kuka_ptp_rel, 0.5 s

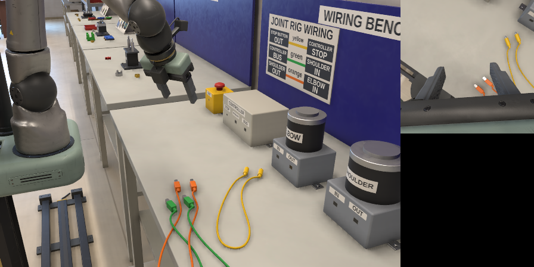R joints 50 3 3 120 33 59 -104, 382 -211 226, 37 30 -88, 63 -78 0, 70. Torso joints 530. Base. Camera 129 -1089 524, 30 86 -40, 94 -33 -1

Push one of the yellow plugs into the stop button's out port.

PTP_REL {A1 -1.48, A2 17.80, A3 1.68, A4 -11.93, A5 -0.15, A6 -2.65, A7 -7.57}
GRIP(24.6)
